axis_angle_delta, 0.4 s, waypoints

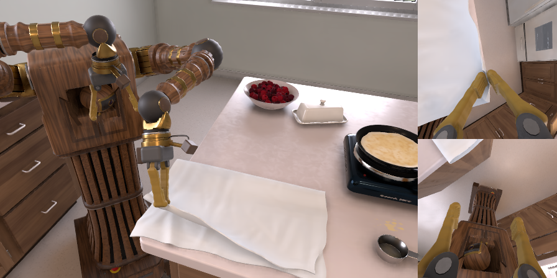R 362 42 1096, 0 0 -100, 0 -100 0, 100. L 649 71 1010, 57 -17 -80, 64 -52 57, 2. Camera 1116 -41 1514, -73 35 -58, 43 90 1

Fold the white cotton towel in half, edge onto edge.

right position: 0.0 0.0 0.0; rotation: 0.71 -0.67 0.20 0.1
left position: 0.2 -0.2 -0.5
